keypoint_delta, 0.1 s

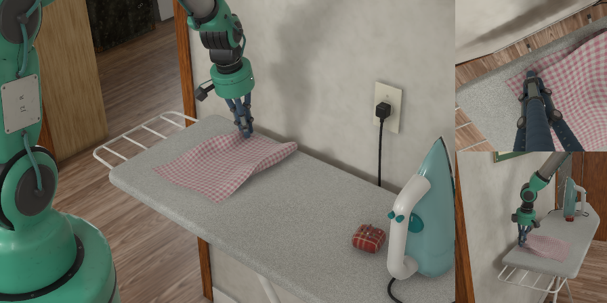R -6 944 1539, 16 98 11, 89 -9 -45, 6. Camera 1845, -3 55 84, 100 6 0

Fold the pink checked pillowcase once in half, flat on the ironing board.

R500500500496501502504500498
